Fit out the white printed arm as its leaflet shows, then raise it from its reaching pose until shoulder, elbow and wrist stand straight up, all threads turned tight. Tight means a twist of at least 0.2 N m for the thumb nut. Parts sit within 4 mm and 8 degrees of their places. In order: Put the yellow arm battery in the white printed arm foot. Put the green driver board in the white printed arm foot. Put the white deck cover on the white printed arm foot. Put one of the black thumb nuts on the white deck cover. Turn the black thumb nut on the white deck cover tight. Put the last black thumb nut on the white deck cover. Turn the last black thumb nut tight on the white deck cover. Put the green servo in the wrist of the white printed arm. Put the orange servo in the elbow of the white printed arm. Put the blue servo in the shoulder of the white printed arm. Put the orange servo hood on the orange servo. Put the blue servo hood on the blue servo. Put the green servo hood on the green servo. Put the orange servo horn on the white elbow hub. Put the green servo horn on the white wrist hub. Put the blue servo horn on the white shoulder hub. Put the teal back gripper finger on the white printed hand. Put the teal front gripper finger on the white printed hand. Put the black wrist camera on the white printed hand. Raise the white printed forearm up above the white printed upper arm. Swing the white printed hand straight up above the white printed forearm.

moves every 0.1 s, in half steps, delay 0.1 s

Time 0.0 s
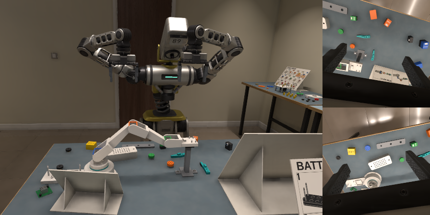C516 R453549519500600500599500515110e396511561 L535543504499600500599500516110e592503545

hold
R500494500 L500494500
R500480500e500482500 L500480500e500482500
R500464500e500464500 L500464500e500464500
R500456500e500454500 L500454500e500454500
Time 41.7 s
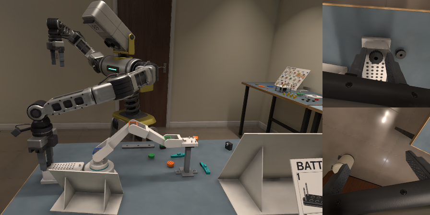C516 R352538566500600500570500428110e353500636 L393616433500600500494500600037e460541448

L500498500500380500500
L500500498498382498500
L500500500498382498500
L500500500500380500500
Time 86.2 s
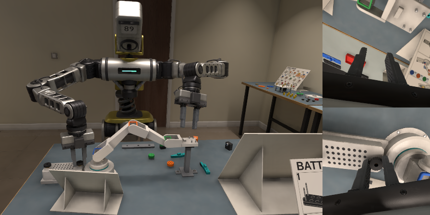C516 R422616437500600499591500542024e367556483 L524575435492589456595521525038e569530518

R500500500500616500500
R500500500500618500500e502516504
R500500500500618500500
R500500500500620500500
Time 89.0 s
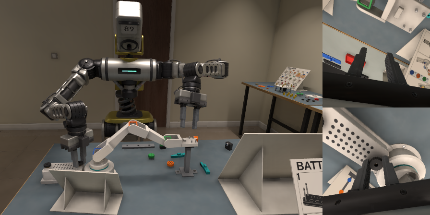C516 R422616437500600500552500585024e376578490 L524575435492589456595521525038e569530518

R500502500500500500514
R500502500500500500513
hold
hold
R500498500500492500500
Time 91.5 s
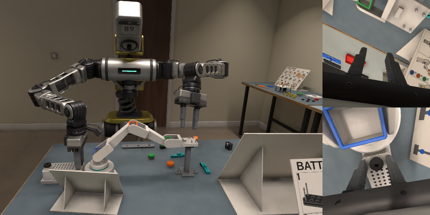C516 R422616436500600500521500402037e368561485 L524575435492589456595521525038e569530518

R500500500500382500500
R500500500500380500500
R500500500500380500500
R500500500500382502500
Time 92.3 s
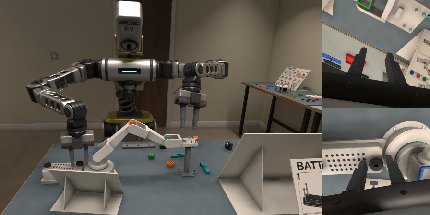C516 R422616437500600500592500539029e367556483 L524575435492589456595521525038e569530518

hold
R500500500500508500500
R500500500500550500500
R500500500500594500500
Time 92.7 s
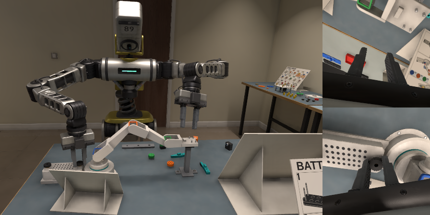C516 R422616437500600500588500547023e367556483 L524575435492589456595521525038e569530518

R500500500500616500500e502516504
R500500500500620500500
R500500500500618500500
R500500500500618500500
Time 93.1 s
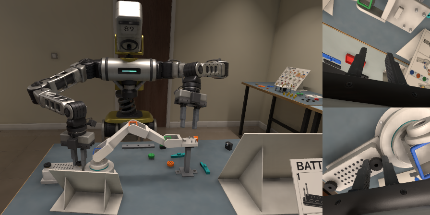C516 R422616437500600500596500471023e367559484 L524575435492589456595521525038e569530518

R500500500500620500500
R500500500500620500500
R500500500500618500500
R500500500500618500500
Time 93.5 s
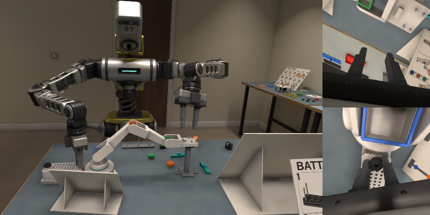C516 R422616436500600500538500408023e368561484 L524575435492589456595521525038e569530518

R500500500500620500500
R500500502500620500500
R500500502500620500500
R500500502500618500500
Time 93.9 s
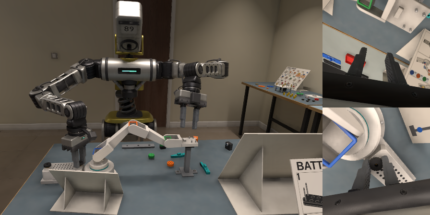C516 R422617436500600500453500412023e369563485 L524575435492589456595521525038e569530518

R500500502500618500500
R500500502500618500500
R500500502500620500500e507522507
R500500500500620500500
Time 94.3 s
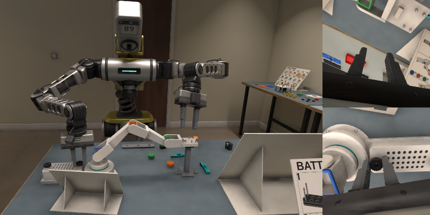C516 R422617436500600500402500480023e369566486 L524575435492589456595521525038e569530518

R500500500500618500500
R500500500500618500500
R500500500500620500500
R500500500500620500500
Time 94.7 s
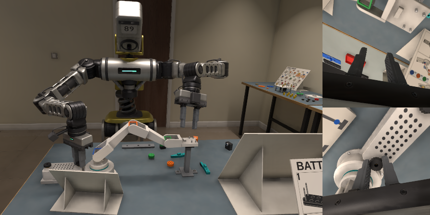C516 R422617437500600500423500564023e371570487 L524575435492589456595521525038e569530518

R500500500500618500500
R500500500500618500500
R500500500500620500500
R500500500500612500500e517526510
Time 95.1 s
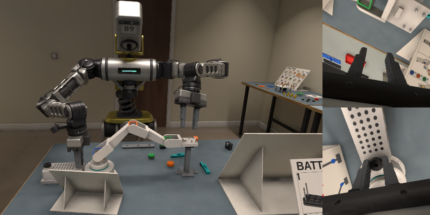C516 R422617437500600500501500600023e373574489 L524575435492589456595521525038e569530518

R500500500500570500500
hold
R500500500500504500500
hold
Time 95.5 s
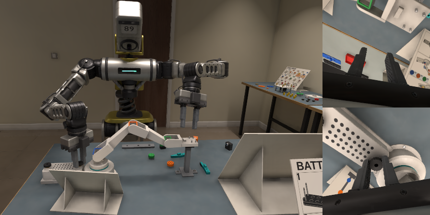C516 R422617437500600500551500586023e376578490 L524575435492589456595521525038e569530518

hold
R500500500500500500514
hold
hold
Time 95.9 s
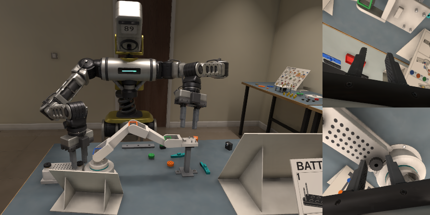C516 R422617437500600500552500586037e376578490 L524575435492589456595521525038e569530518

hold
R500500500500490500500
R500500500500450500500
R500500500500406500500
R500500500500386500500
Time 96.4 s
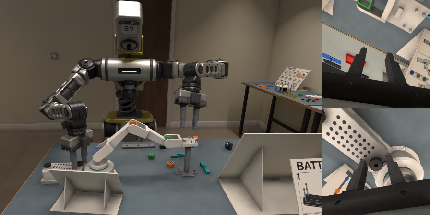C516 R422617437500600500538500593037e375577489 L524575435492589456595521525038e569530518

R500500500500382500500
R500500500500382500500
R500500500500382500500
R500500500500380500500
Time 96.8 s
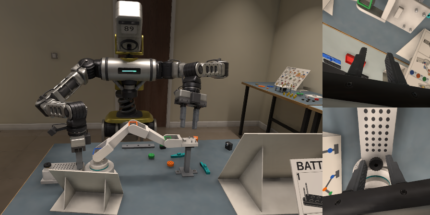C516 R422617437500600500454500589037e372572488 L524575435492589456595521525038e569530518

R500500498500380500500
R500500500500382500500
R500500500500382500500
R500500500500382500500
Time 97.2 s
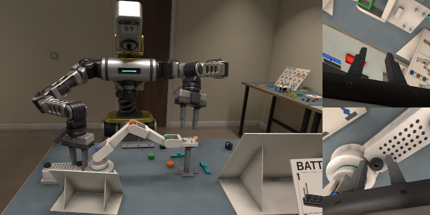C516 R422617436500600500402500521037e370568486 L524575435492589456595521525038e569530518

R500500500500382500500
R498500500500380500500
R500500500500380500500
R500500500500382500500
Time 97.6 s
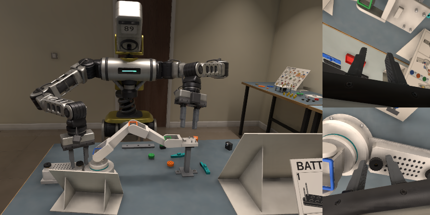C516 R422617436500600500422500437037e369564486 L524575435492589456595521525038e569530518

R500500500500382500500
R500500500500380500500
R500498500500380500500
R500500500500382500500
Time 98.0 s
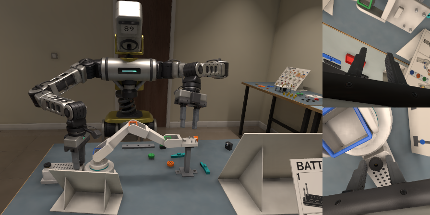C516 R422617436500600500500500400037e368561485 L524575435492589456595521525038e569530518

R500500500500382500500
R500500500500382500500
R500500500500380500500
R502498500500380500500
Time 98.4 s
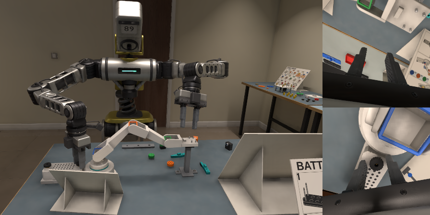C516 R422617436500600499577500436037e367559484 L524575435492589456595521525038e569530518

R500500500500382502500
R500500500500382502500
R500500500502390500463
R500500500502430500500
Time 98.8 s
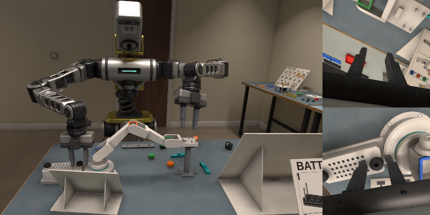C516 R422617437500600499598500519037e367556483 L524575435492589456595521525038e569530518

R500500500500474500500
hold
R500500500500508500500
R500500500500550500500
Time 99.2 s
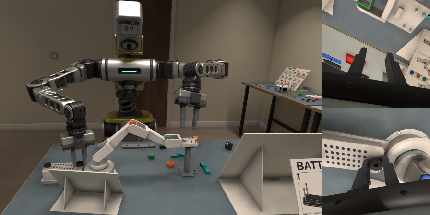C516 R422617437500600500587500549024e367556483 L524575435492589456595521525038e569530518

R500500500500594500500
R500500500500614500500e500516504
R500500500500618500500
R500500500500620500500
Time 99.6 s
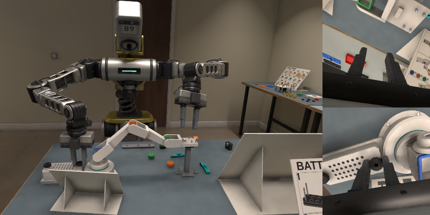C516 R422617437500600500600500493024e367558484 L524575435492589456595521525038e569530518

R500500500500620500500
R500500500500618500500
R500500500500618500500
R500500500500620500500
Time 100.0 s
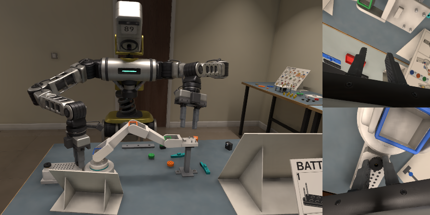C516 R422617436500600500558500419024e368560484 L524575435492589456595521525038e569530518

R500500500500620500500
R500500500500618500500
R500500500500618500500
R500500500500620500500
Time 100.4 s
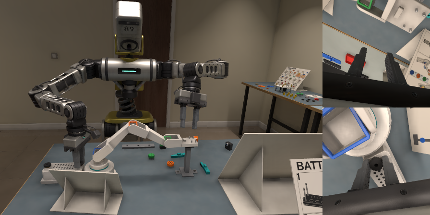C516 R422617436500600500474500404024e368562485 L523575435492589456595521525038e569530518

R500500500500620500500
R500500500500620500500
R500500500500618500500e507522507
R500500500500618500500
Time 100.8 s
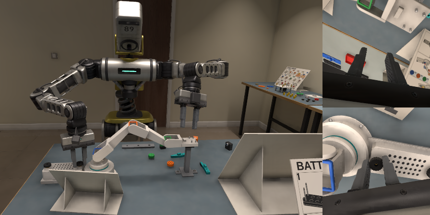C516 R422617436500600500408500460024e369565486 L524575435492589456595521525038e569530518

R500500500500620500500
R500500500500620500500
R500500500500618500500
R500500500500618500500
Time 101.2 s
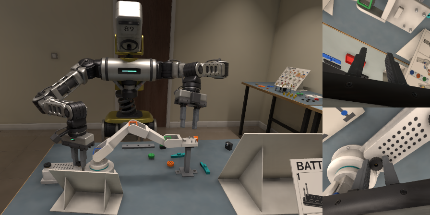C516 R422617437500600500411500545024e371570487 L524575435492589456595521525038e569530518

R500500500500620500500
R500500500500620500500
R500500500500618500500
R500500500500618500500
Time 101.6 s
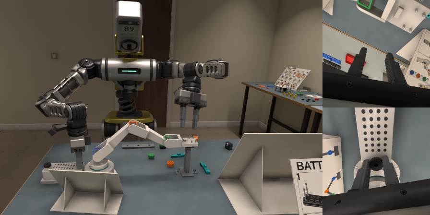C516 R422617437500600500479500598024e373573488 L524575435492589456595521525038e569530518

R500500500500612500500
R500500500500570500500
R500500500500526500500
hold
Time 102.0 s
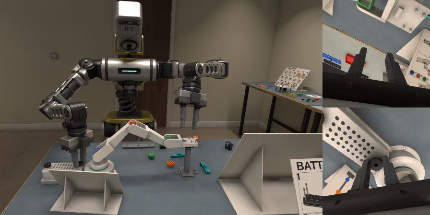C516 R422617437500600500550500587024e375577489 L524575435492589456595521525038e569530518

hold
R500500500500498500514
R500500500500498500512
hold
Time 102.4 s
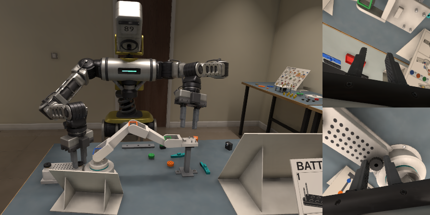C516 R422617437500600500552500586038e375577489 L524575435492589456595521525038e569530518

hold
R500500500500492500500
R500500500500452500500
R500500500500410500500
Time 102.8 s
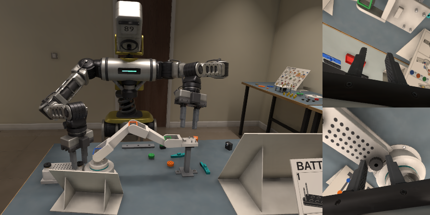C516 R422617437500600500549500587036e375577489 L524575435492589456595521525038e569530518

R500500500500390500500
R500500500500384500500
R500500500500384500500
R500500500500384498500
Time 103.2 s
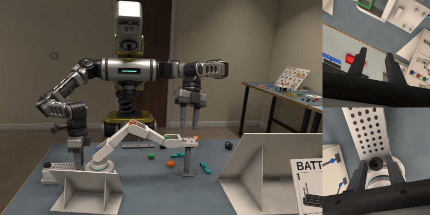C516 R422617437500600500477500597036e372573488 L524575435492589456595521525038e569530518

R500500500500384500500
R500500500500384500500e494488497
R502498500500384500500
R500500500500384500500
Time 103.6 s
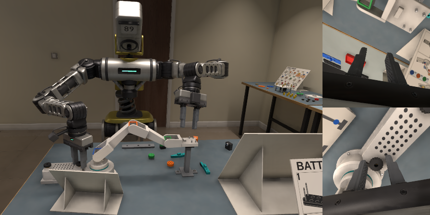C516 R422617437500600500411500545036e371569487 L524575435492589456595521525038e569530518

R500500500500384500500
R500500500500384500500
R498500500500386500500
R500500500500386500500
